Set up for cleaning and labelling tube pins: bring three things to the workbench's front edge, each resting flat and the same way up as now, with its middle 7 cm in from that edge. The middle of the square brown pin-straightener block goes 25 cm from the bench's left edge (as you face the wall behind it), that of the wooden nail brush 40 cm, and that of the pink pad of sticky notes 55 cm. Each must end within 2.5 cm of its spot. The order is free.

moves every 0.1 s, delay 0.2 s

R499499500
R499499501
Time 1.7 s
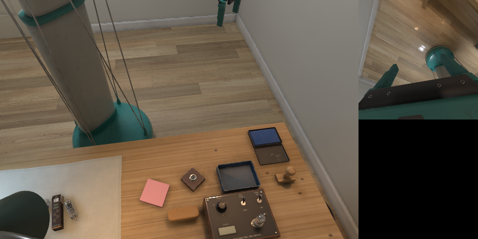C553 R549633473500600500441500419110e499560453

Re499509503
Re498512504
Re498514505
R499500500
R499501499500500500480e498511504
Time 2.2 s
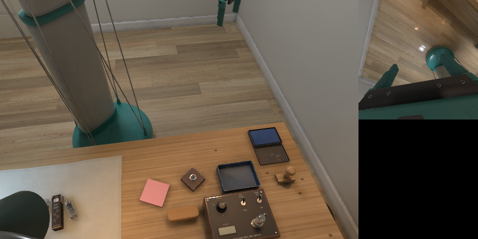C553 R550632473500600500441500420110e498563454

R496499488499500499500e493514498
R491501476498500498500e486519492
R488501463498501497500
R485502456497502497500
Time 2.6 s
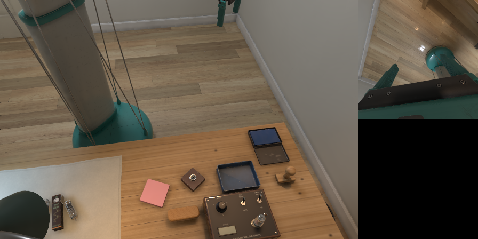C553 R549632471500600500441500419110e497568455

R483502451497502497500
R483502449496502497500
R484502449496502497500e478515498
R486502451496502496500e485517503
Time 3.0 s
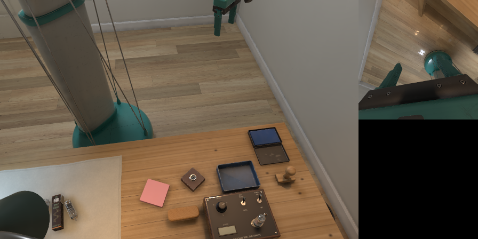C553 R544633454506600497439501421090e486576450

R484504451495502496500e486516504
R483504449494502496500e487515502
R483503447494502496500e491517498
R483504447494502495500
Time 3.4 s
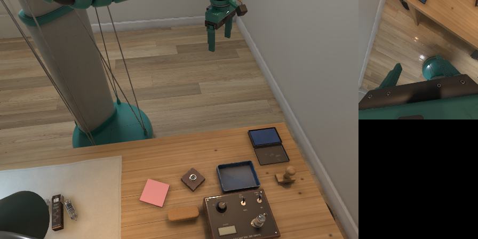C553 R537634433511599491437501422090e478583450

R485503448494502495500
R484504448494502495500
R484504447495502495500
R484505448495502495500
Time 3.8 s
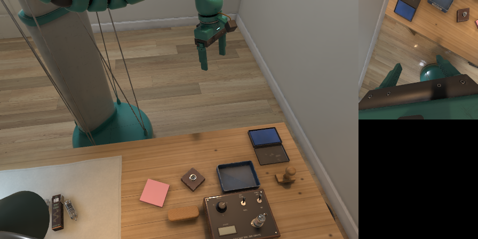C553 R531636411518597484435500424090e474589448

R484504448494502495500
R484505449494502495500e490503482
R484506449495502495500
R484505450496502495500
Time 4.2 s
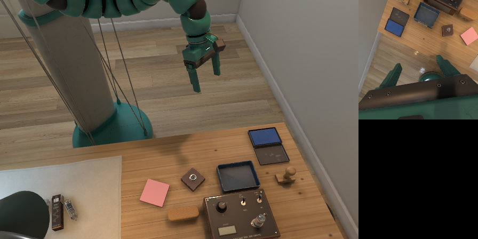C553 R524638388525594477433500426090e471595439

R484505449495502496500
R484505449496502496500
R485505451496502496500
R485506455496502496500
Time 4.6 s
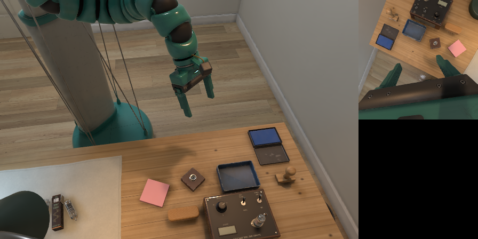C553 R517641366530591471431500428090e467598428

R487506463497501497500
R490504471498500497500
R494502482
R497501492
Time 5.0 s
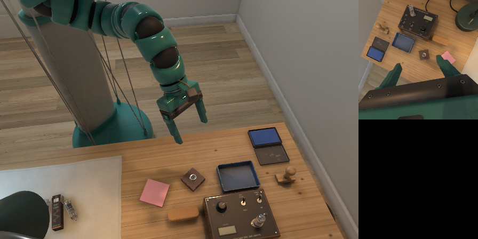C553 R511643346534588466429500430090e462602415

R499499498
hold
hold
hold
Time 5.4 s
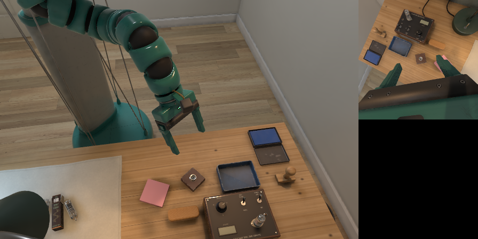C553 R510644341535587465429500429090e461603410

hold
hold
R500499503
R500498503
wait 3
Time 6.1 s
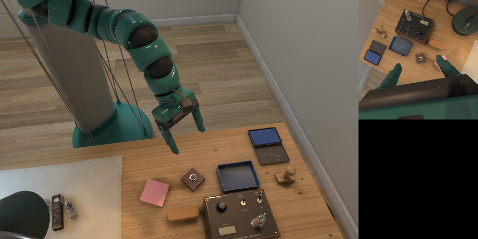C553 R510644341535587465429500430090e461603411

R499500502
R499503502e501503501
R500509502e501508501
R500516501e501515500
R500521501e500521500
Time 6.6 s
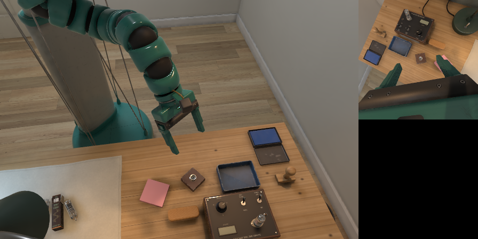C553 R509645341535587465429500430090e461603411

R500525501e499525500
R500526502e499525500
R499523502e499523500
R499520502e500522500
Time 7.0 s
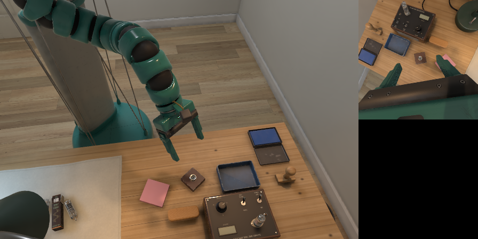C553 R510655341535587465429500430090e461612411

R500521501e500523500
R500522501e500523500
R500522501e500523500
R500522501e500523500
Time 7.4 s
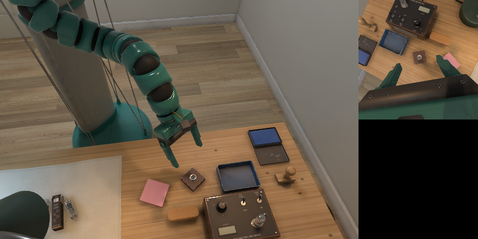C553 R510665341535587465429500430090e460622411

R500522501e500523500
R500521501e500523500
R500522501e500523500
R500521502e500522500
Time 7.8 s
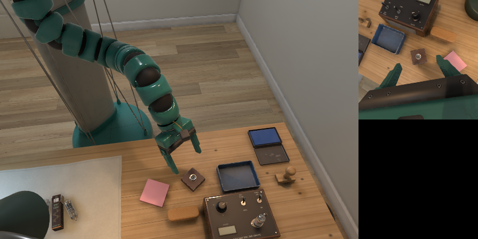C553 R510675341535587465429500430090e460631411

R499516502e501519501
R499509501e502513500
R500503501
hold
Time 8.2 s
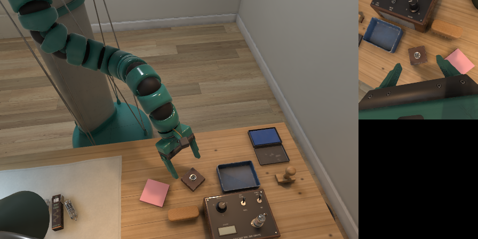C553 R509683341535587465429500430090e461640411

hold
hold
hold
R505511498
R510522494
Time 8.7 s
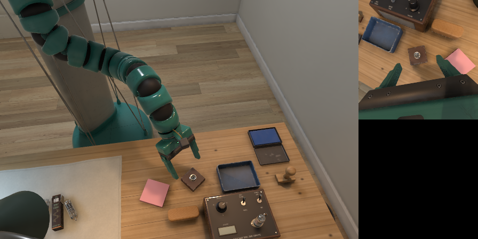C553 R510684341535587465429500430090e461642411

R511526492500501500500
R510523493
R507517494
R505512496
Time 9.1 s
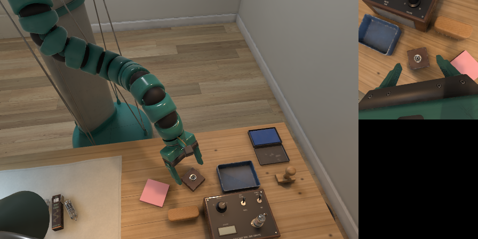C553 R513691339535587465429500430090e460645407

R502505498
hold
R500499501
R500499501499500500463
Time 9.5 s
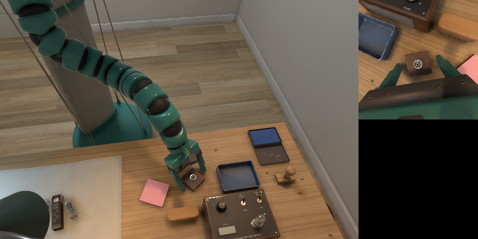C553 R515697337535587464428500430090e460647404

hold
hold
hold
hold
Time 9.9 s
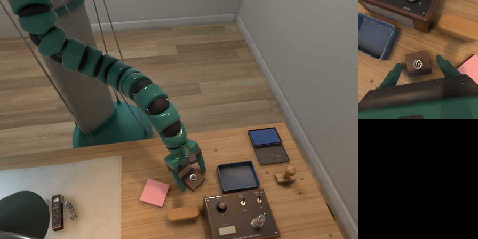C553 R515697336535586464428500430090e460648404

hold
hold
hold
R500490501500500500490
R500481501
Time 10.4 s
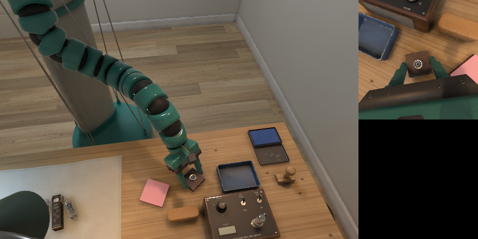C553 R515697337535586464428500430059e460648404

R501475501
R500476501
R499484500
hold
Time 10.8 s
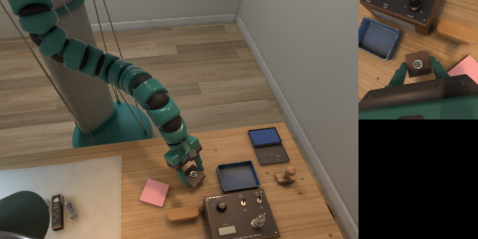C553 R515692337535587464428500430059e461645405

hold
hold
hold
hold
hold
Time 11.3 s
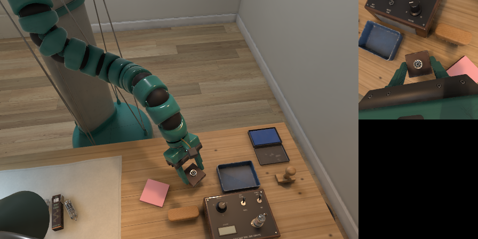C553 R515688337535587464428500430059e461643405

R509493510
R518488519
R527488529
R531491534
R534494538500499499500
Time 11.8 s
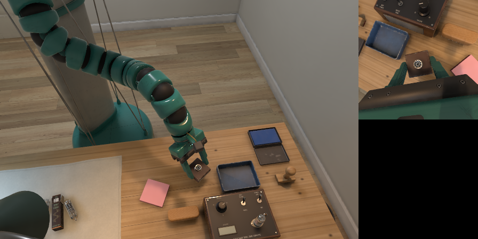C553 R520686341535587464428500430059e463642407

R535496538
R536497540
R536498540
R533504537e513491506
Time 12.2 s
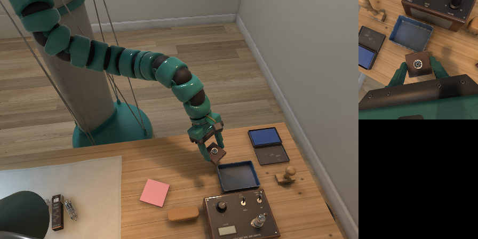C553 R535685357535587464429500430059e470639414

R529513533e512496502
R519519522
R508523511
R501520504
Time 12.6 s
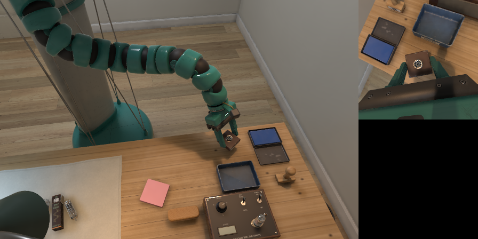C553 R548688370535586464429500430059e476637417

R500513501501500500522
R499507502
R498502501500500500500
R499499501
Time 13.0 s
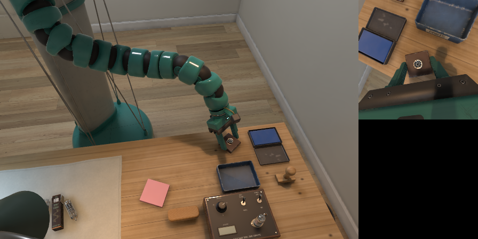C553 R551697372535587465429500430059e476640416

hold
hold
hold
hold
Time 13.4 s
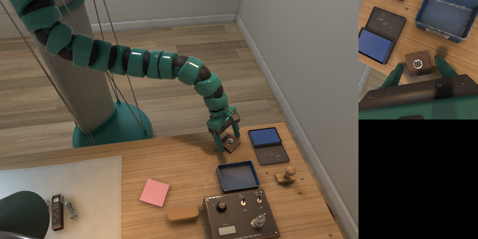C553 R550697372535587465429500430081e476640416

R497487503
R494474504
R490465500500497500500
R484464490499493500484
R478472477499489500500
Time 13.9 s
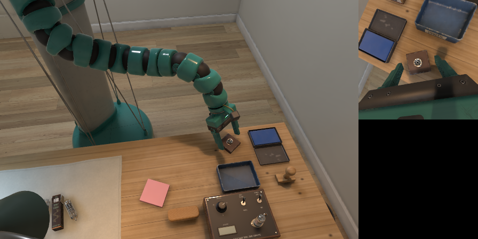C553 R549692373535587465429501430081e476639419

R474482465499487500500
R472489460500485501500
R472493459500484501500
R472494458500483500500e484502458
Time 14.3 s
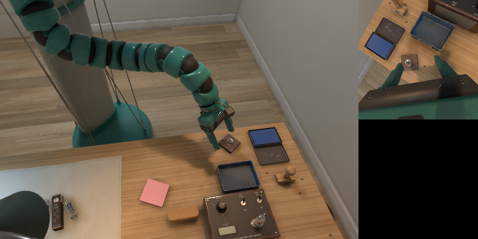C553 R541680364541586470440500420071e471635417

R472496459500482500500
R472498461500482500500
R472499461500483500500
R472500461500482500500
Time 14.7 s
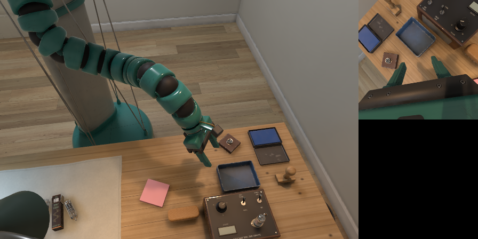C553 R529679347546587481462500408065e464636400

R471502461500482500500
R470502459500483500500
R471502460500484500500
R472502463500486499500
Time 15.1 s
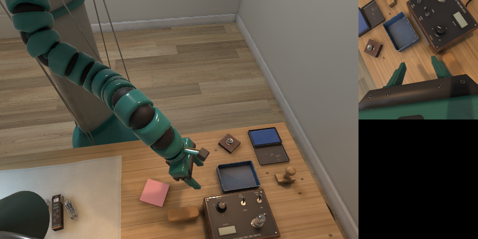C553 R517679330549587493487500401065e453634378

R473502466500488499500
R479501472500491500500
R483501478500494500500
R490500488500496500500
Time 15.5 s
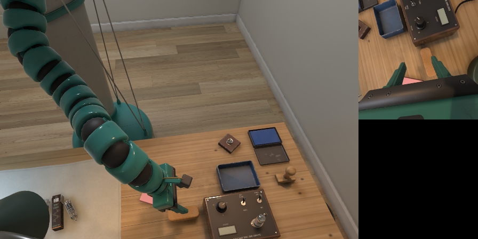C553 R505681314550587504508500400065e438628354

R495499494
R499498500
hold
hold
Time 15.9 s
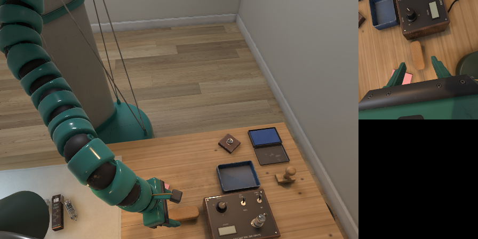C553 R500682306549587508515500401065e433622345

hold
R507510503
R513521505
R515525505500500500500
R513522503
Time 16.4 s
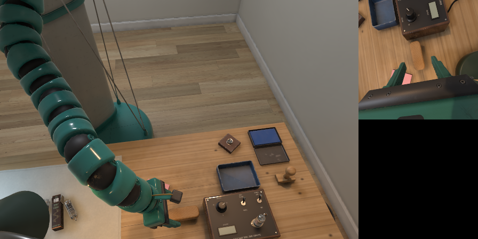C553 R500682306549587507515500401065e433622344

R510518503
R507512503
R504505501
hold
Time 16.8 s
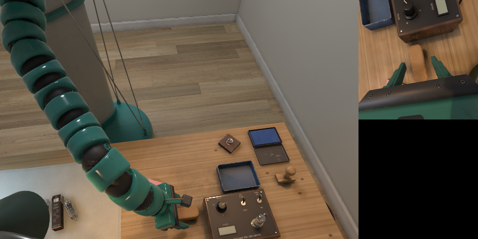C553 R507694308550586508515501401065e439622343

hold
R499498501500500500463
hold
hold
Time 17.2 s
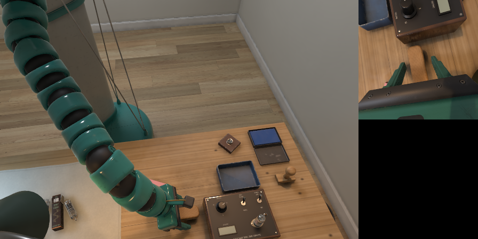C553 R508695308550586508515500401065e440622343

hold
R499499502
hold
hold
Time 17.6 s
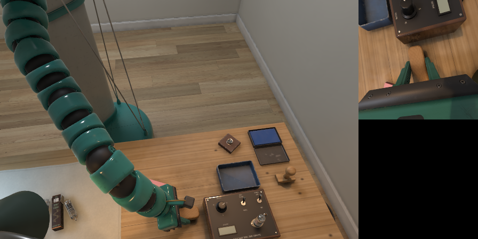C553 R508695308550586508515500401035e440622343

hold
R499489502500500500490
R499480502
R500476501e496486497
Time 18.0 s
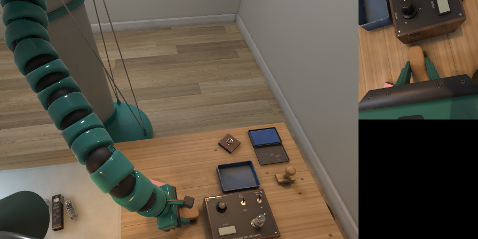C553 R508695308550586508515500401035e440622343

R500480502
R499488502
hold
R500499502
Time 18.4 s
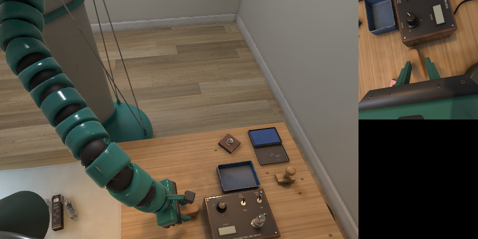C553 R508687308550586507515500401036e438618342

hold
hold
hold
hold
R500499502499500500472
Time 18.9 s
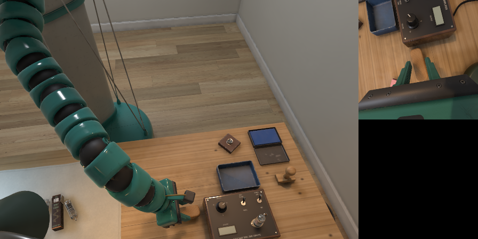C553 R508686308550586508515500401036e438617342

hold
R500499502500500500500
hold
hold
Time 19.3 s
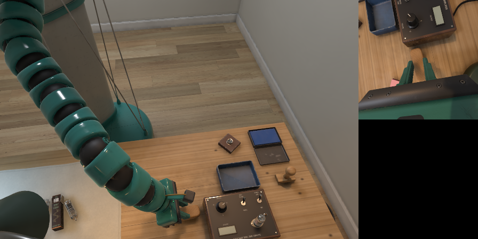C553 R508687308550586507515500401024e438617343

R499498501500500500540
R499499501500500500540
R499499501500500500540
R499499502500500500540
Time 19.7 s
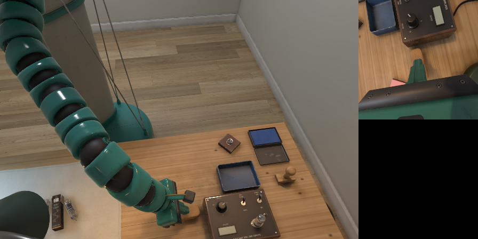C553 R508686308550586508515500401000e438617342

R500498502500500500535
hold
R500499501
R499506501
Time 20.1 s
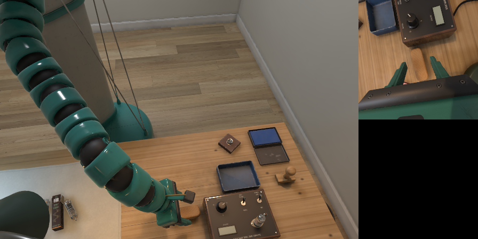C553 R508686308550586508515500401060e438617342

R499514502499499500500
R499518502
R500515502
R500510501
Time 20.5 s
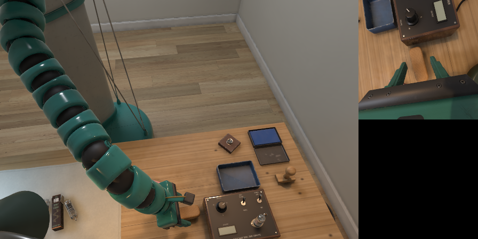C553 R508691308550586508516500401060e439619342

R500505501
hold
hold
R500499502500500500469
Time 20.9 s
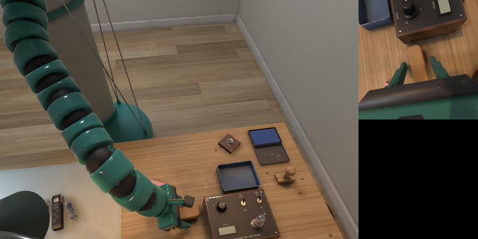C553 R508695308550586508516500401060e440623343

hold
hold
hold
hold
hold
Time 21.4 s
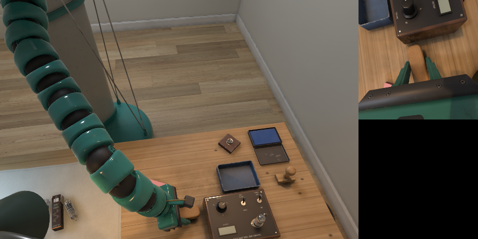C553 R508695308550586508516500401035e440623343

R499498502500500500494
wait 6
R499498501
hold
hold
hold
R500489502499500500490
R499480502e496487497
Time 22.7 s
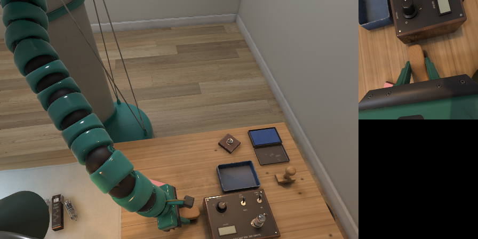C553 R508695308550586508516500401035e440623343

R499477501500500500500e497485497
R499480501
R500488503
hold
